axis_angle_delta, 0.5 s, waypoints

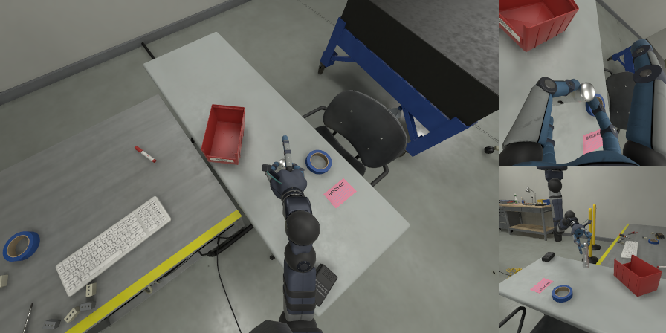R 371 -256 972, 67 -46 -57, -57 -82 0, 22, tips 0 -18 146, 93 0 143, -1 21 145, -96 0 142. Base. Camera 246 -33 1527, 31 -22 -93, -58 -81 0

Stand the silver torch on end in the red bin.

position: 11.1 -0.3 4.5; rotation: 0.08 0.14 0.99 6.1; gripper: 0.8; thumb: 0.0 1.8 -1.0; index: -0.3 0.0 0.1; middle: 0.2 -2.5 -1.4; ring: 0.6 0.0 0.2
base: 0.0 0.0 0.0
